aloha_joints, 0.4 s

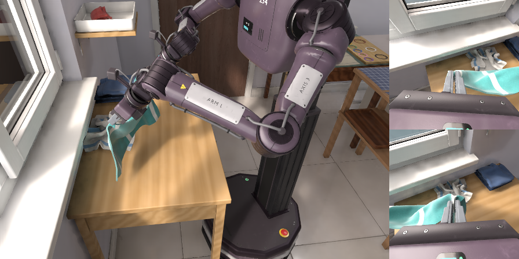R joints 31 48 -62 132 9 -107 85, 452 -192 1048, 60 -41 -69, -56 -83 0, 6. L joints 49 30 -46 96 -62 -36 79, 602 24 1047, 52 -43 -74, -63 -77 0, 3. Torso joints 823. Base. Camera 633 753 1577, -29 -72 -64, -93 37 0
[0.850, 0.521, -0.811, 1.676, -1.075, -0.636, 1.379, 0.03, 0.542, 0.841, -1.083, 2.310, 0.153, -1.873, 1.489, 0.06, 0.823, 0.000, 0.000, 0.000]

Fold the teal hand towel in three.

[0.863, 0.457, -0.829, 1.683, -1.045, -0.683, 1.392, 0.00, 0.522, 1.006, -1.095, 2.443, 0.147, -1.895, 1.580, 0.07, 0.823, 0.000, 0.000, 0.000]
